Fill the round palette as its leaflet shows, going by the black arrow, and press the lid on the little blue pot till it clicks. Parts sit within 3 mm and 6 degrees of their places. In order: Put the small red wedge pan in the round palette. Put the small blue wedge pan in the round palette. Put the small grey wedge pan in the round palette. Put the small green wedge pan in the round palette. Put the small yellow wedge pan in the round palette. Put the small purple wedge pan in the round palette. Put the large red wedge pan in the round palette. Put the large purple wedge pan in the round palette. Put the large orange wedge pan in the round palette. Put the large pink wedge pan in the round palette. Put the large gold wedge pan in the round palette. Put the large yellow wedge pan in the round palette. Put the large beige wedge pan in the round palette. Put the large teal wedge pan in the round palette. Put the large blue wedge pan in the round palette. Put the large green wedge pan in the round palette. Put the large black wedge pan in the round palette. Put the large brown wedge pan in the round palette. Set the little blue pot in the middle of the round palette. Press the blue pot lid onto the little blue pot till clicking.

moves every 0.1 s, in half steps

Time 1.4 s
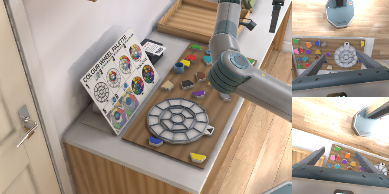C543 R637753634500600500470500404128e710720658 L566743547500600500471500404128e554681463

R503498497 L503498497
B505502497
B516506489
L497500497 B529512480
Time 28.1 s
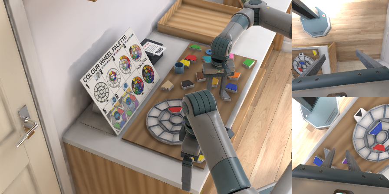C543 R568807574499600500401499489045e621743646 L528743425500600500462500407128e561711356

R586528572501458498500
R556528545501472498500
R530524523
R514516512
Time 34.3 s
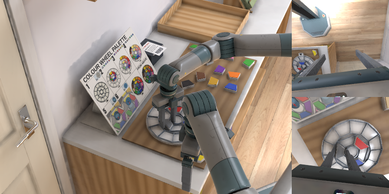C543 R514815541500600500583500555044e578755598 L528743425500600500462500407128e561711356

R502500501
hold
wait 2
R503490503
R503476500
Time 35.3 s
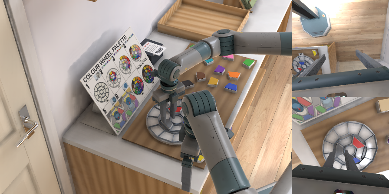C543 R515810542500600500583500555036e578751600 L528743425500600500462500407128e561711356

R533476614500486500509
R545488645500482500500
R553494667500480500500
R558498679500478500500
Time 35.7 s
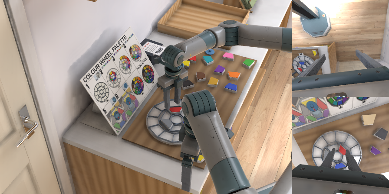C543 R521806563499600500578501563045e587750616 L528743425500600500462500407128e561711356

R558500682501476498500
R558500679501476498500
R559500675501476498500
R561498674500478500500
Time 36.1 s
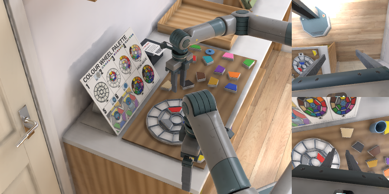C543 R529806591500600500569500572045e603748633 L528743425500600500462500407128e561711356

R561496674500478500500
R562494675500478500500
R562494678500476500500
R561494682500476500500
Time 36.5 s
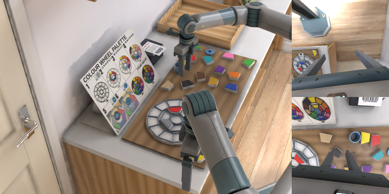C543 R537806614500600500561500579045e620745645 L528743425500600500462500407128e562711356

R560496684500476500500
R556496683501478498500
R556498683501478498500
R555500687503478500500
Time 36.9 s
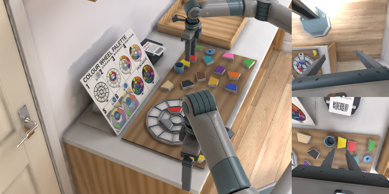C543 R546805643500600499551501586045e632742651 L528743425500600500462500407128e561711356

R556506683502478501500
R556514670502478501500
R548524639502482501500
R537532602
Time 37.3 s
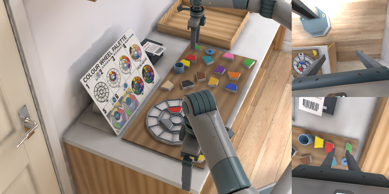C543 R555807673500600499539501592045e638741653 L528743426500600500462500407128e561711356

R523532563503492500500
R511526530
R504518511
hold
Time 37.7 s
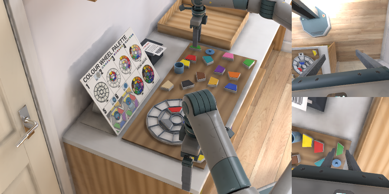C543 R558812681500600500536500593045e638742653 L528743426500600500462500407128e561711356

R503504500502500501500
hold
hold
hold
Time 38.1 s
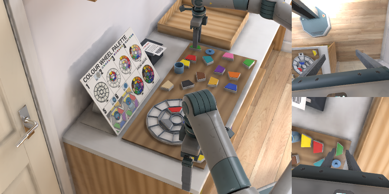C543 R558813681500600500536500593045e639743653 L528743426500600500462500407128e561711356

hold
hold
R500498497
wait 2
R500510497
R498522496
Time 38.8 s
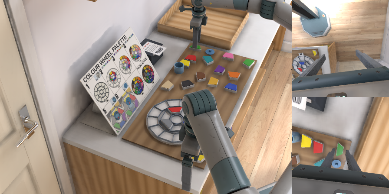C543 R558813681500600500536500593045e639743653 L528743425500600500462500407128e561711356

R498530496
R497528497
R500518497
R500510497500500500475
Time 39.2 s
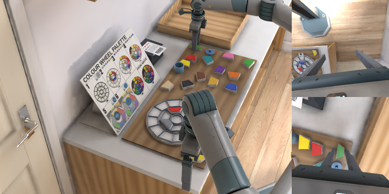C543 R557817680500600500536500593045e638745653 L528743426500600500462500407128e561711356

hold
hold
hold
R503498500
R503486500
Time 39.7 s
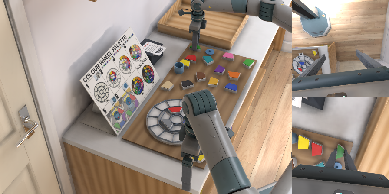C543 R557818680500600500536500593029e638745652 L528743425500600500462500407128e561711356

R501470496
R497450485
R494438466500498500500
R486436433500494500500
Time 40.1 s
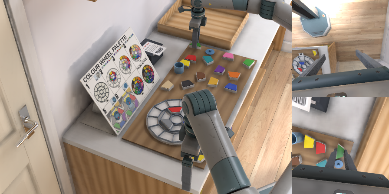C543 R556811677500600500535500594029e638743653 L528743426500600500462500407128e561711356

R478444395500490500500
R469460359500488500500
R464476334498486499500
R463488320497484500500e460506485
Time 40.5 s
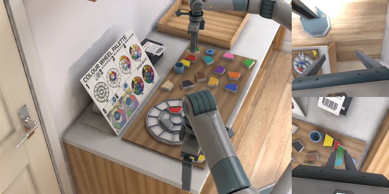C543 R551805656500600501529499596029e637741653 L528743425500600500462500407128e561711356

R463496314497484500500
R461498313497484500500
R461498313498484499500
R461498310498484499500
